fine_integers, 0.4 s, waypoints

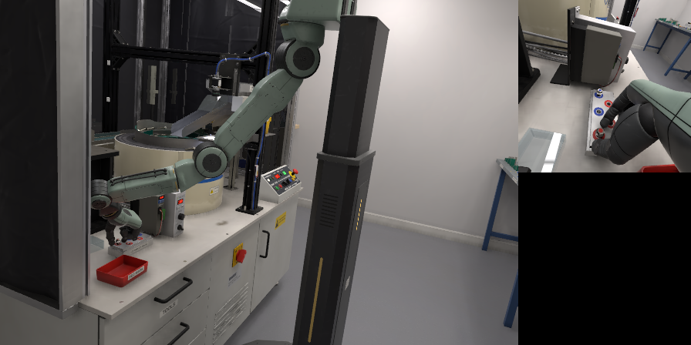R 566 224 53, 34 -10 -93, -30 -95 -1, 14, tips 19 32 149, 21 77 150, 8 54 84, -13 49 77. Base. Camera -388 1190 638, 41 -88 -23, -89 -44 10
56624,22356,5307,30085,-4628,5596,1410,1910,3211,14876,2076,7687,15023,801,5373,8432,-1344,4891,7670,0,0,0

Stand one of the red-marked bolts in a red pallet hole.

56619,22356,5600,30081,-4628,5594,1160,1914,3527,14877,2057,7724,15016,779,5378,8780,-1343,4875,7937,-1,0,3
